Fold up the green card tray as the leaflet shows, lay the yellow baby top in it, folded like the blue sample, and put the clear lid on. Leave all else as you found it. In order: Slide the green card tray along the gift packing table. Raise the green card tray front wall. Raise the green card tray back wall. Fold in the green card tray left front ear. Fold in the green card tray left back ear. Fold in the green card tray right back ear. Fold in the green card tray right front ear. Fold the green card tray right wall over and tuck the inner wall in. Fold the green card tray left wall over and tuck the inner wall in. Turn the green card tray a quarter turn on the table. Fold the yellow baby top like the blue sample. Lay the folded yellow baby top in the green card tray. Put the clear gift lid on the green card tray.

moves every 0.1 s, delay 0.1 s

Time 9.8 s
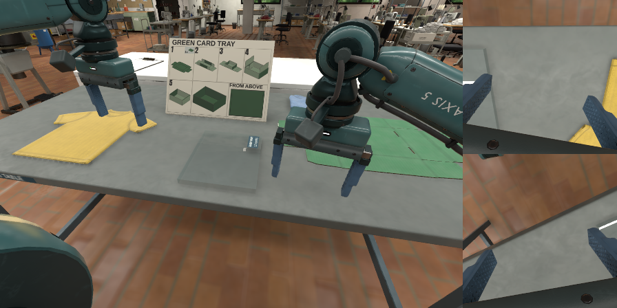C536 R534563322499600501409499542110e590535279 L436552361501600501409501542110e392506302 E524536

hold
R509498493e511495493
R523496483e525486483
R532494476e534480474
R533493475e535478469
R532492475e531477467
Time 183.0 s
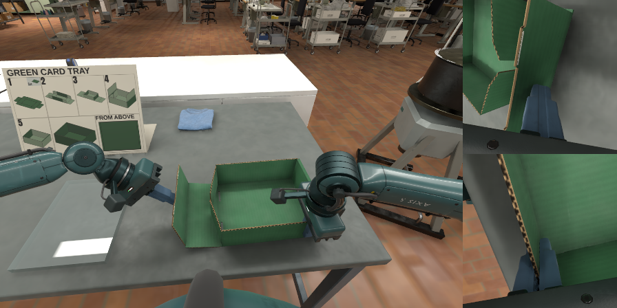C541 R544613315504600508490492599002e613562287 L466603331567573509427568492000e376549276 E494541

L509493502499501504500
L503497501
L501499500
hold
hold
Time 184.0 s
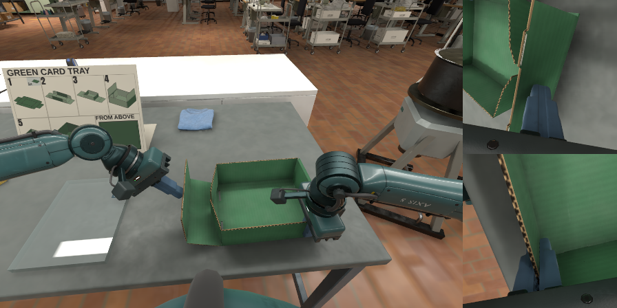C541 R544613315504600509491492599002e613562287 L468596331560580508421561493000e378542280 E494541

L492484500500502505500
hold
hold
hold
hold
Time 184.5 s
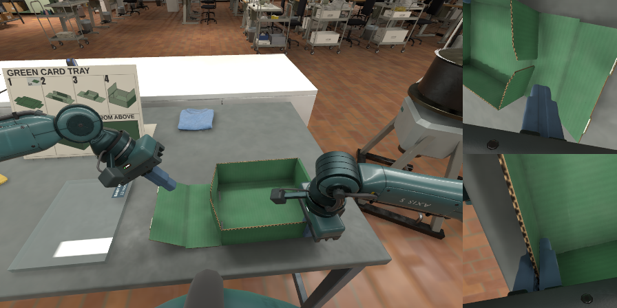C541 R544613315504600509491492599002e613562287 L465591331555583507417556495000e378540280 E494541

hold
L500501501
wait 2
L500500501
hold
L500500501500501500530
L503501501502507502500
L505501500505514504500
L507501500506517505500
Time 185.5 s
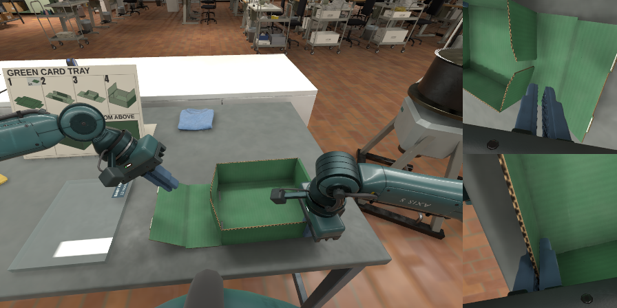C541 R544613315504600509491492599002e613562287 L466591331554584504416554505017e380540282 E494541

L507501501506517505500
L507502501506517505500e510495512
L507502500506517505500
L507502500506516505500
L506502501506517505500
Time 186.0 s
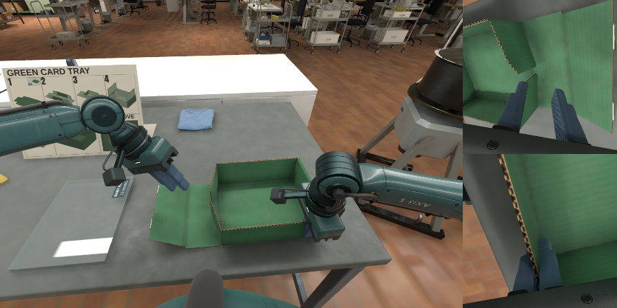C541 R544613315504600509491492599002e613562287 L470592331546589498418543538030e385539288 E494541

L506501501505517504500
L506501501506517504500
L506501501506517505500
L505501501506516505500
L506501501506516505500
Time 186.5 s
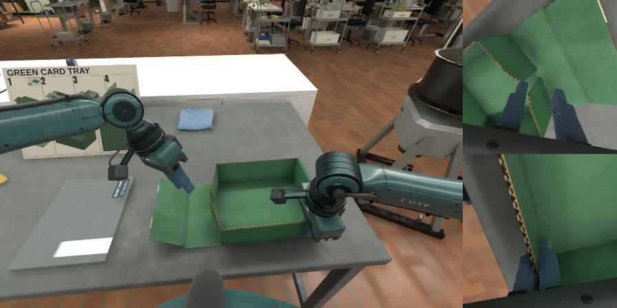C541 R544613315504600509491492599002e613562287 L473592331537593495432531566030e391538293 E494541

L506502501506517505500e510494508
L506502501506517505500
L507502502506517505500
L507502502506517505500
L507502501506517505500
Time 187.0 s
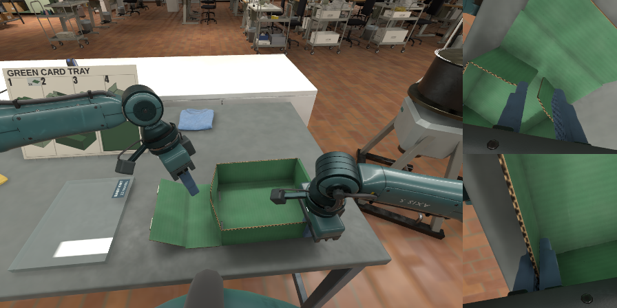C541 R544614315504600509491492599002e613562287 L476593331527596496454517587030e397536297 E494541

L506502502506516505500
L506502502506517505500
L506502502506517505500
L506503502505516504500
L505511502504512503500e509500505
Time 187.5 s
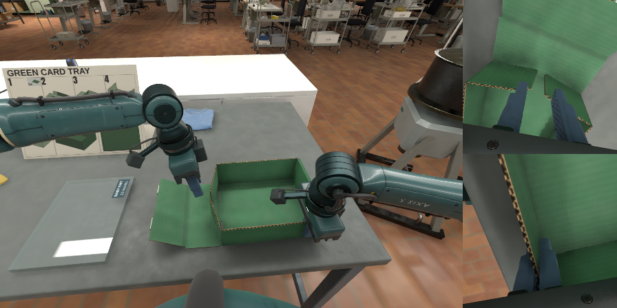C541 R544614315504600509491492599002e613562287 L479594332518598499480505598030e402535300 E494541

L505520502503508502500e507505504
L503528501502504501500e505511503
L502531501e504513502
L505527501e504512502
L508520502500500498500
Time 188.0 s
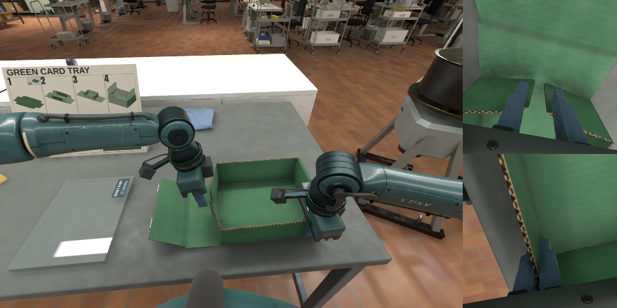C541 R544613315504600509491492599002e613562287 L481607333516599501490500600030e406539303 E494541

L513512502500500497500
L518506503501500496500
L522503503501500494500
L521502503501500494500
L514501502500500496500
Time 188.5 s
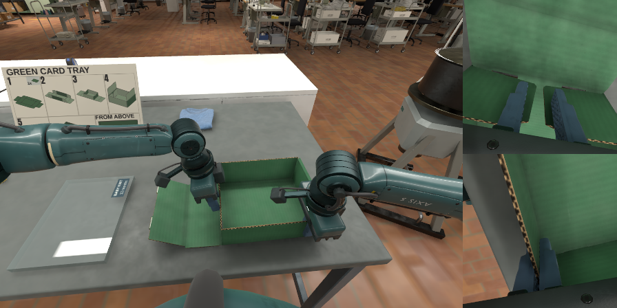C541 R544613315504600509491492599002e613562287 L490611334524597502491500600030e411544304 E494541

hold
hold
hold
L508501501501500497540
L515502502501500494540
L519503503500500493540
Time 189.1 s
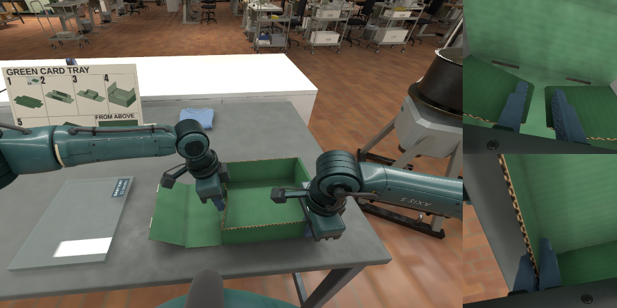C541 R544613315504600509491492599002e613562287 L493611334527596502491500600034e411545305 E494541

L519503503500500493540
L519503503501500493540
L519503502501500493540
L517502502501500494540
L515502502501500495500e505503501
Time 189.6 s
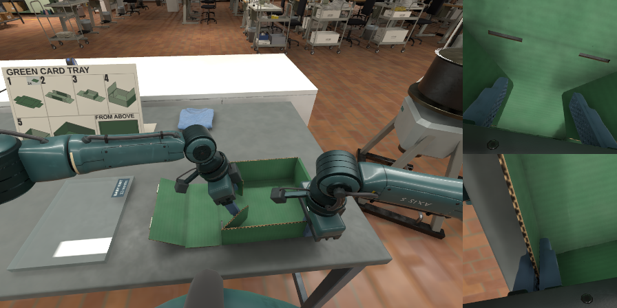C541 R544613315504600509491492599002e613562287 L504613335540592503491501600084e415551305 E494541

L511502502
L506501502
L502501504500500499500
L501500507
L500500506
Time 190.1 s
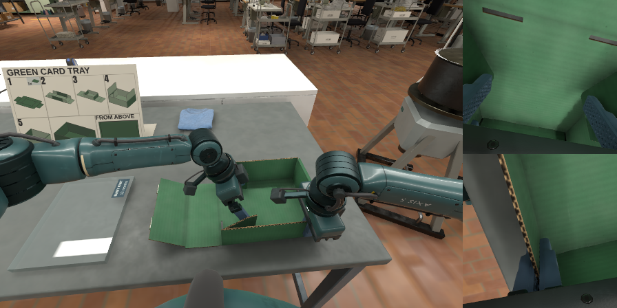C541 R544613315504600509491492599002e613562287 L507613336544590504491500600110e417551306 E494541

R500505500 L500500502
L500501497
L501501493
L501501491
L501501491
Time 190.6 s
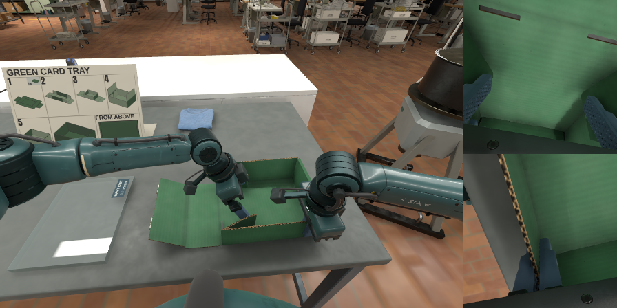C541 R544613315504600509491492599002e613562287 L508613335544590504491500600110e416551305 E494541

L501500495
L500500499
L497500504
L494500507
L495501506
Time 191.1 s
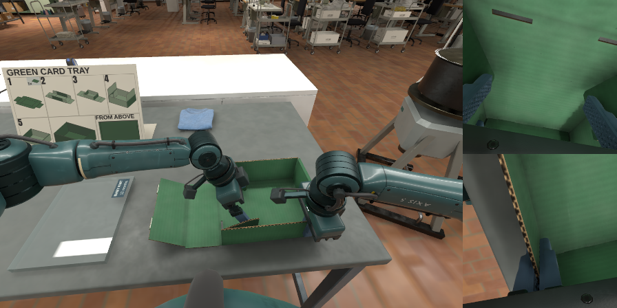C541 R544613315504600509491492599002e613562287 L507613334544590504491500600110e416551305 E494541

hold
hold
hold
L493500499499500503490
L485499497499500506490
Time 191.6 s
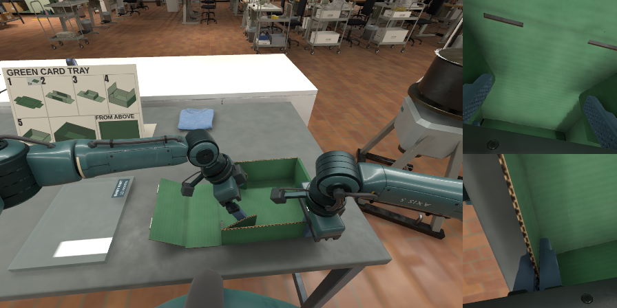C541 R544613315504600509491492599002e613562287 L506613335544590504491500600110e415552305 E494541

L481497497499500508460
L480496498499500509490
L479497498499500509490
L480497498499500508460e494487499
L479497498499500507490
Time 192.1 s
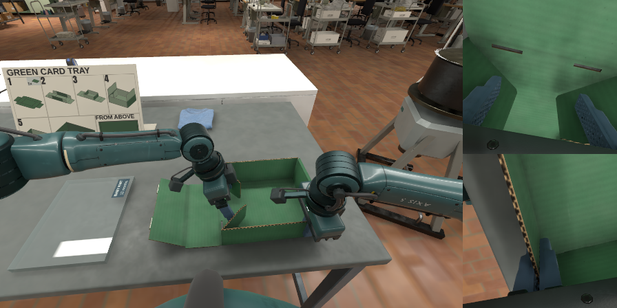C541 R544613315504600509491492599002e613562287 L495612334530595502491500600083e412546305 E494541

L480496499499500507460
L480497498499500507460
L481495499499500507460
L484490499499500505463
L488485499500500503500
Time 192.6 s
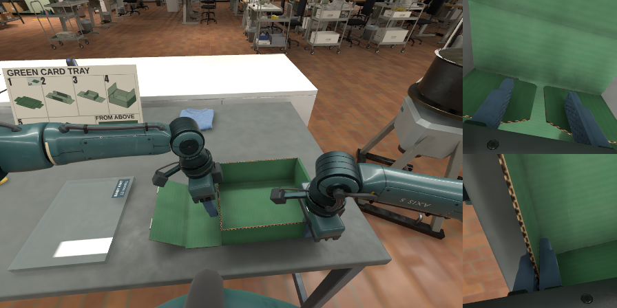C541 R544613315504600509491492599002e613562287 L485609333518598501490501600053e408541303 E494541

L493489500500500502500
hold
L500500501
hold
L499500500500499500470
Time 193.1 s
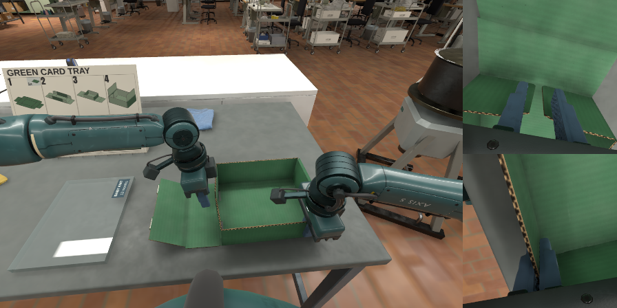C541 R544613315504600509491492599002e613562287 L482605333516599501490500600030e407539303 E494541

L496497500499496499500
L492493500499492498500
L487487499498488496500
Re501501499 L483484499497484495500e478492487
L482487499496483495500
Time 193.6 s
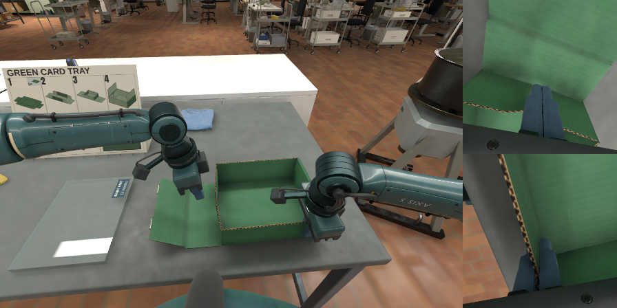C541 R544613315504600509491492599002e613562287 L477600332520598502473504596000e400537299 E494541

L484493498495483494500
L487498498494483493500
L487500498493484494500
L488501498492484494500
L488502498492484494500
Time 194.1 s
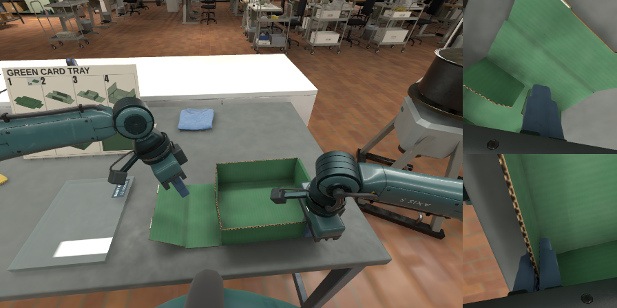C541 R544613315504600509491492599002e613562287 L470598331530595499448517584000e392538294 E494541

L487502498493484493500
L487501498493484493500
L487501498493484493500
L488501499493484494500e487501486
L488502499492484494500
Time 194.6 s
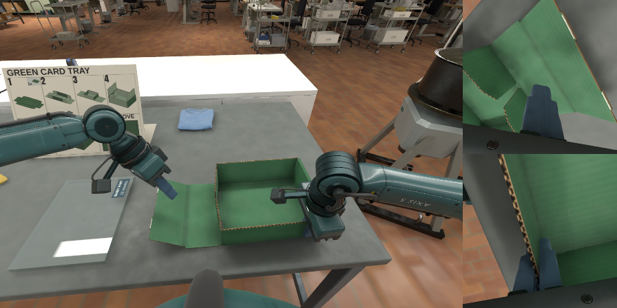C541 R544613315504600509491492599002e613562287 L463599330543590497429535561000e384542286 E494541

L488501499492484493500
L487501499493484493500
L487501499493484494500
L486501499492484494500
L487501499493484493500
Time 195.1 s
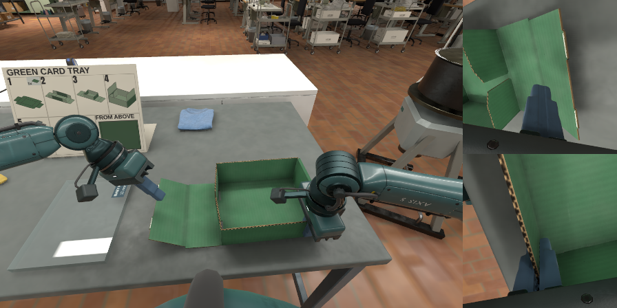C541 R544613315504600509491492599002e613562288 L455599329554584500420552529000e376544276 E494541

L487501500493484493500
L487502500493484494500
L487502500493484494500
L487505499493485493500
L486513500495489492500
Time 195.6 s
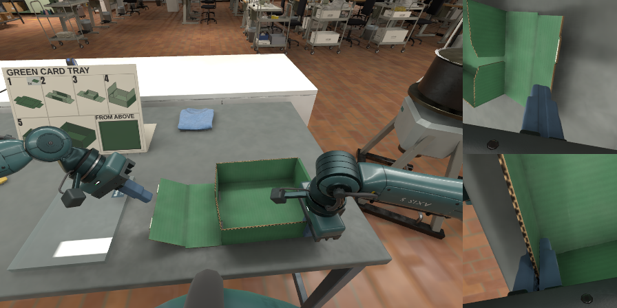C541 R544613315504600509491492599002e613562288 L448600329564577507423564498000e370545266 E494541

L486522500498495493500
L493528500500499494500e500509497
L502528501500500495500
L516521502
L527511503
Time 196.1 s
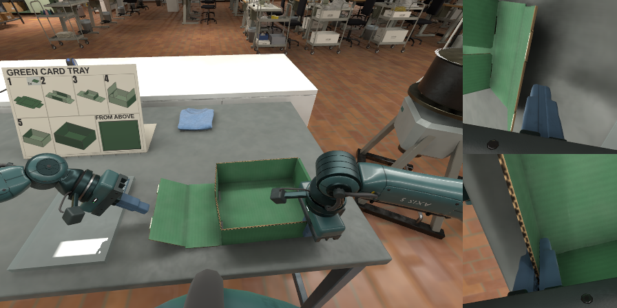C541 R544613315504600509491492599002e613562287 L448612329571570508430571493000e371551266 E494541

L527503503
L522499503
L521495503501500500500
L522493503
L524496502
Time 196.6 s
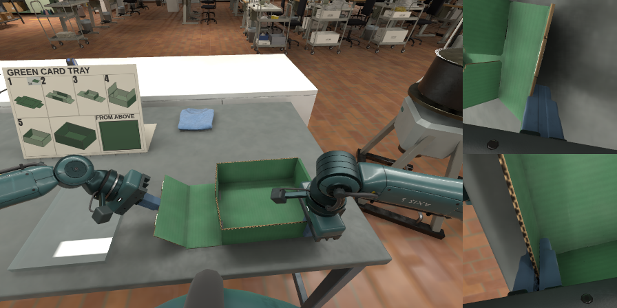C541 R545613315504600509491492599002e613562287 L459611331570571509430571493000e374552272 E494541

L527500502
L525504502e510499516
L520499503e509497514
L519498503
L518497503
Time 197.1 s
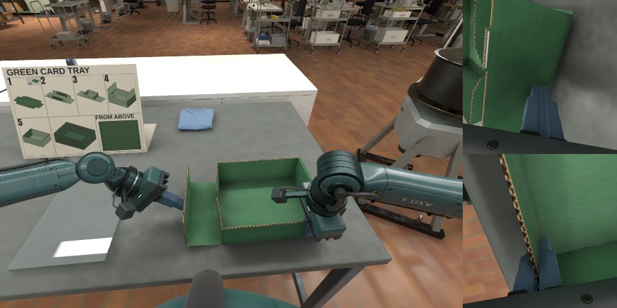C541 R545613315504600509491492599002e613562287 L471610332571570509430571494000e379551279 E494541

L516495502
L515493502
L515492502499500503500
L514492503499500505500
L510495502
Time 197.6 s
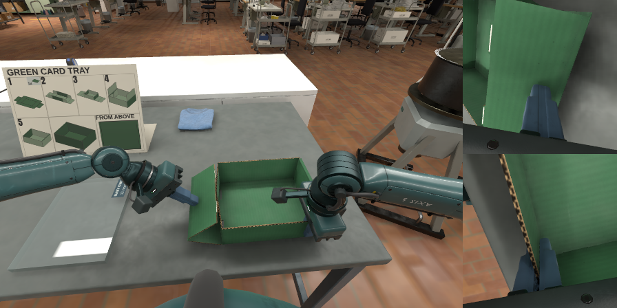C541 R545613315504600509491492599002e613562287 L477607332568573509428569493000e382550283 E494541

L505500501500500501500
L503502500
hold
L503501500
L500496501500500500500
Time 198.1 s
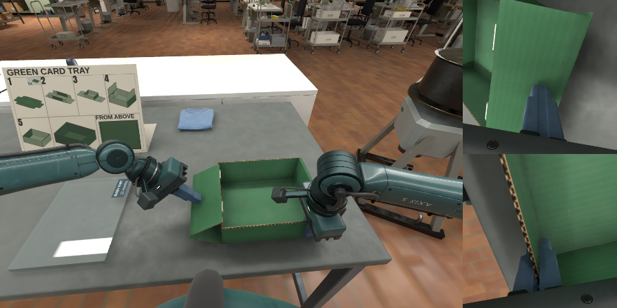C541 R545613315504600509491492599002e613562287 L478606333566574509426567493000e384547285 E494541

L499491502499500502500
L502490502499501504500
L506491502499501507500
L508493502499500511500
L510494502499499513500
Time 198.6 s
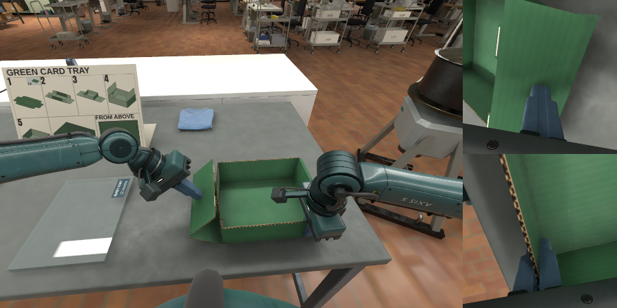C541 R545613315504600509491492599002e613562287 L480601333558581507419558492000e387542290 E494541

L511494502499499514500e524477520
L511495502498500515500e527477521
L511496502498500515500e529480520
L511497502498500515500e530481518
L506498502499500510500e520489511
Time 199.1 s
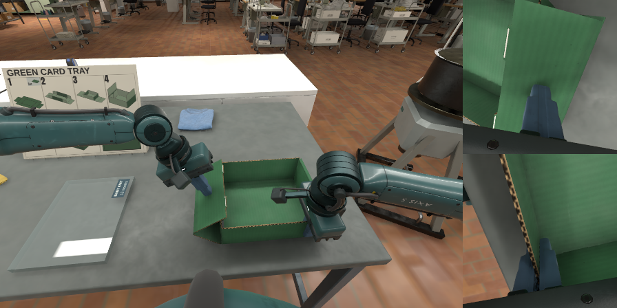C541 R545613315504600509491492599002e613562287 L486599334534594505407535491000e401531300 E494541

hold
L500500501
hold
L500501501500500500540
L496502502500501499540
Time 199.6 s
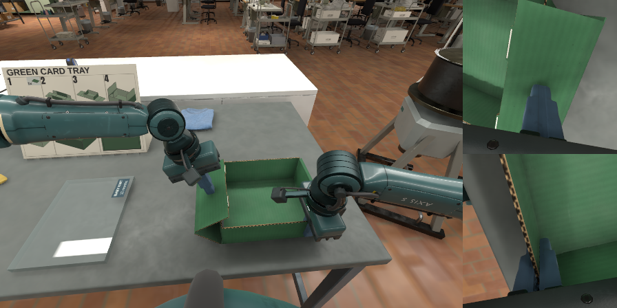C541 R544613315504600509491492599002e613562287 L487598334531595505405531491001e403530301 E494541

L491504503500502498540
L489505502500502496540
L489505501501500495540
L490505500501500495534
L492505500500500495500
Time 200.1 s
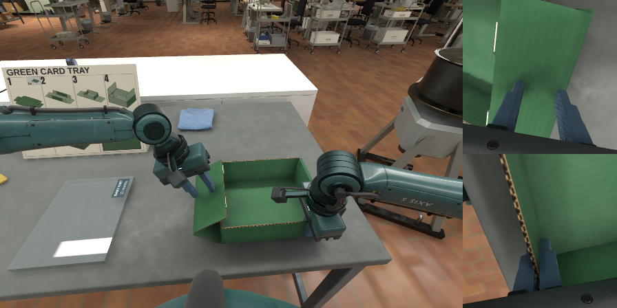C541 R545613315504600509491492599002e613562287 L481600334538593505408538493046e396534297 E494541

L495505500500500494500
L497505500501500492500
L501504500501500488500
L504503500501500485500
L507502501501500485500
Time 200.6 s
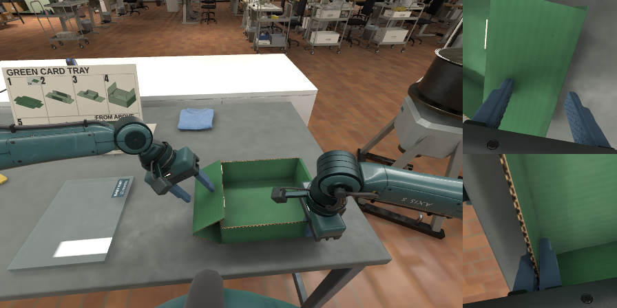C541 R544613315504600509491492599002e613562287 L480602334552585506415552494062e391539293 E494541

L509501501501500487500
L511500502501500490500
L512499502500500494500e504503503
L513499502500500501500e509494509
L514499502500500507500e516489515
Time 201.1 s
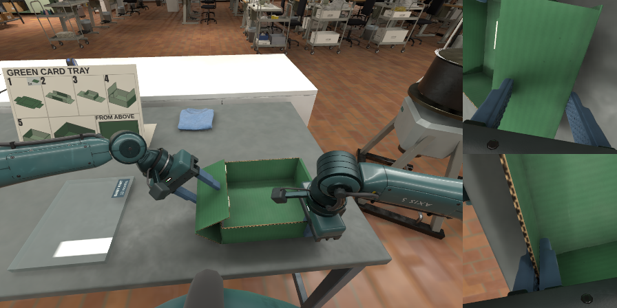C541 R545613315504600509491492599002e613562287 L485602335566575507426567494063e388546290 E494541

L516499502499500512500e523483520
L516498502498500514500e527479522
L510500501499500510500
L504501501
hold
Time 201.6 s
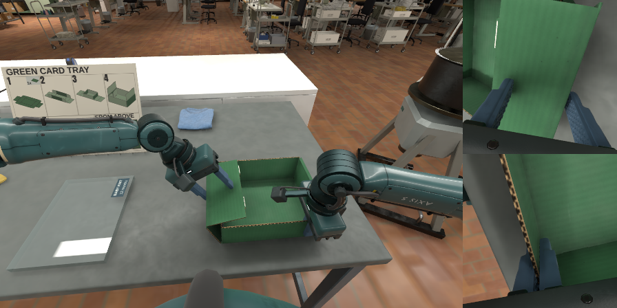C541 R544613315504600509491492599002e613562287 L491601335552585506415552494062e398538298 E494541

hold
R499505500498499500500 L505501501500500506500
R499504500497499500500 L510501501499500511500
R498504500496499500500 L513500501499500514500
R498505500495499500500 L511501500499500514500
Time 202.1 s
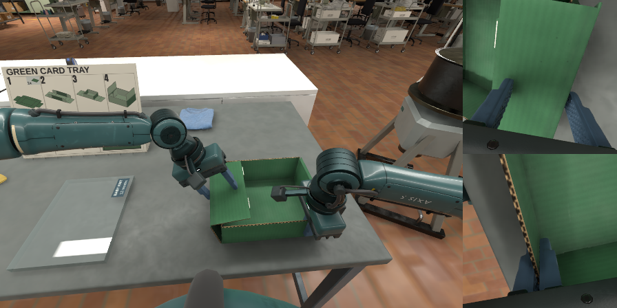C541 R544613315504600506491495599002e612562288 L495601335540592505409540493063e407533303 E494541

R498505500496499500500 L509500500499500513500
R499505500497499500500 L507499501499500512500
L505500501499500511500
L503503502499500510500
L501506501499500509500
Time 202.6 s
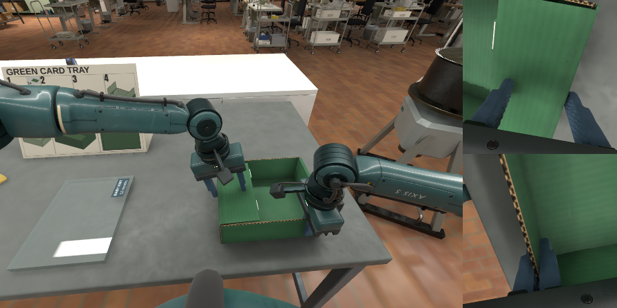C541 R544613316504600502491498600002e612562289 L498601335519598503402519493062e420528307 E494541

L500508501499500509500
L500510501499500508500
L500511501499500507500
L500508501500500504500
hold
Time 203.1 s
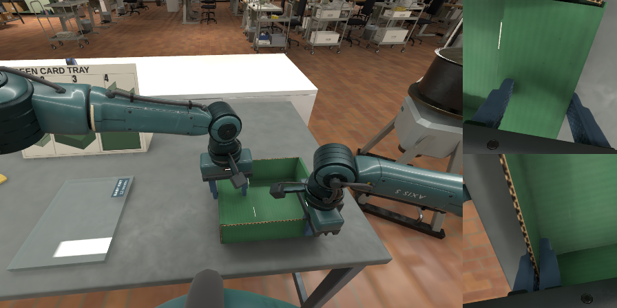C541 R544613316504600502491498600002e612562289 L498605335506600502400506492062e428528309 E494541

hold
L496508500499500502469e503501501
L493514500499500504500e504502501
L491517499500500504500e502504501
L493518499500500502500e500508501
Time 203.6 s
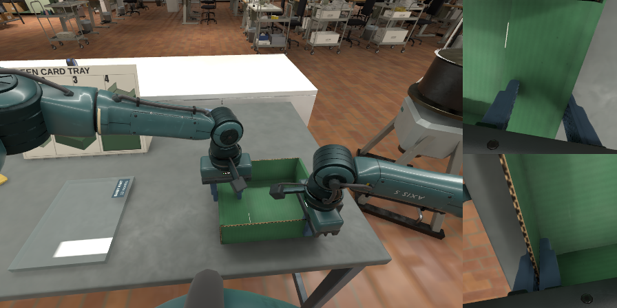C541 R544613316504600502491498600002e612562289 L496608336502600502400502492046e429529309 E494541

L496518499e500509501
L500518500e501510501
L500517500e502508501
L500514500e502508501
L500511500e502506501
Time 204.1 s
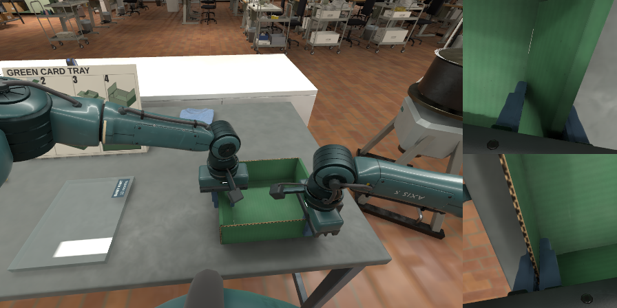C541 R544613316504600502491498600002e612562289 L494616335500600502400500492032e430532310 E494541

L501509500e500504500
Le500502500
hold
hold
hold
L498503500500500500490
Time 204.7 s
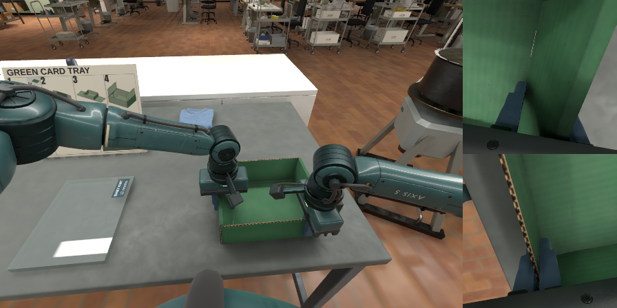C541 R544613316504600502491498600002e612562289 L495618335501600502400501492033e430533310 E494541

L497503500500500500490
L495502500499500500490
L494502500499500501490
L493502500499500502490
L492503500500500502490
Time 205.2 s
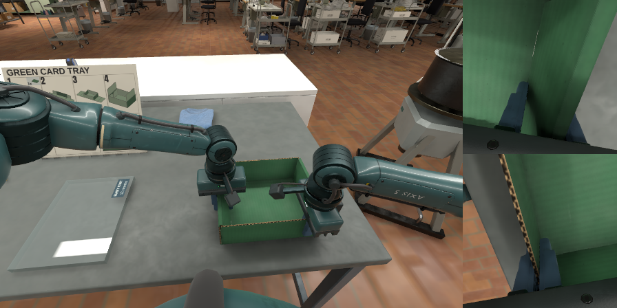C541 R544613316504600502491498600002e611562289 L494618335503600502400503492027e428533309 E494541

L493503500500500502490
L494503500499500503490
L495503501499500503490
L496503501500501503490
L496503501500501503490
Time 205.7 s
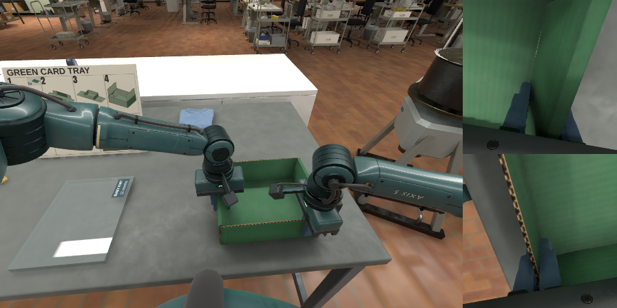C541 R544613316504600502491498600002e611562289 L493617335503600502400503492023e427533309 E494541

L496504501500500502490
hold
L497504501500500503490
L497504501500500503490
L497504501500500502490
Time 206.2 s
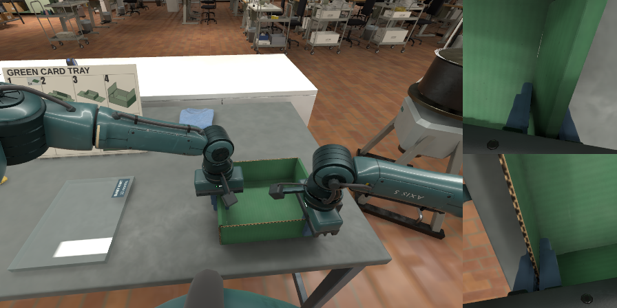C541 R544613316504600502491498600002e611562289 L492617335502600502400502492018e427533309 E494541

hold
L498504501500500502491
L499504501500500502492
L499503501500500502493
L500503501500501502493
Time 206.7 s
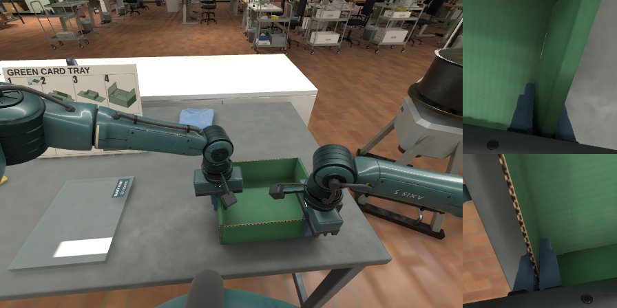C541 R544613316504600502491498600002e612562289 L492617335502600502400502492014e427533309 E494541

L501503501500501501518
L504503501
L506503502
L505502501
hold
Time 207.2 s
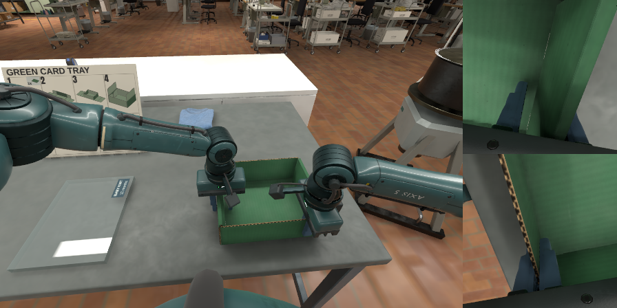C541 R544613316504600502491498600002e611562289 L494618335501600502400501493032e429534309 E494541

L501501501
hold
hold
L499500500500500500468
L497500500
L497499500
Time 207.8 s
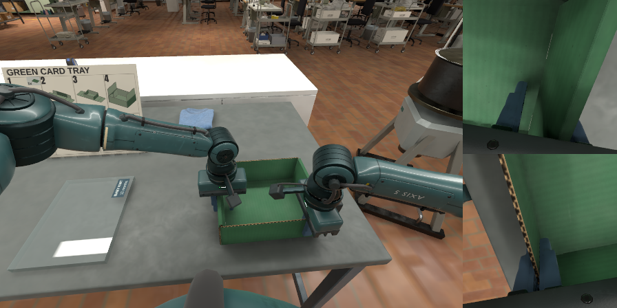C541 R544613316504600502491498600002e612562289 L493619335501600502400501492024e428534309 E494541

L498498500
hold
L501498499
hold
hold
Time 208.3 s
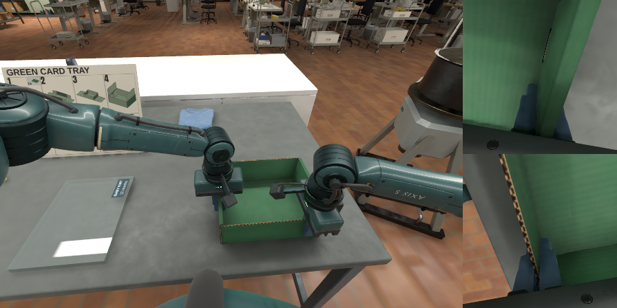C541 R544613316504600502491498600002e612562289 L492618335500600502400501492009e427534309 E494541

L502498500
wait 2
L502500500499500499505
L501502500
L501503500
L501504500
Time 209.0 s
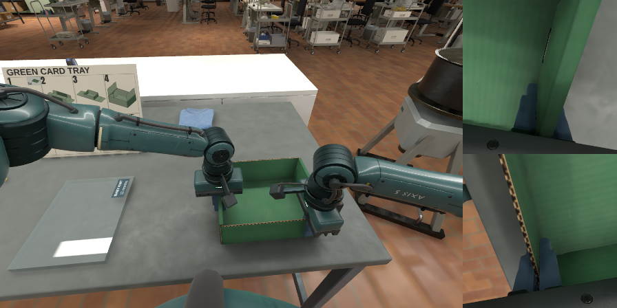C541 R544613316504600502491498600002e612562289 L492619335501600502400501492009e427534309 E494541

L501505500
L501507500
L502508500
L501509500
L501509500
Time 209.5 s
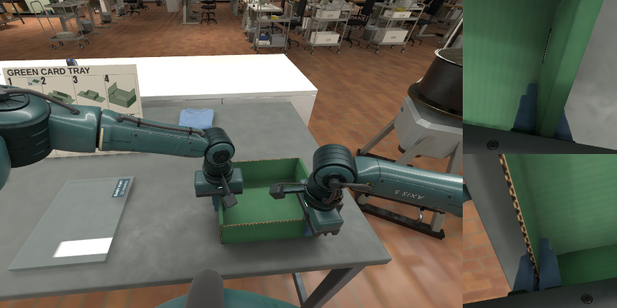C541 R544613316504600502491498600002e612562289 L492619335500600502400501492010e428535310 E494541

L501509500500500500505
hold
hold
hold
hold
L502503499499500499517
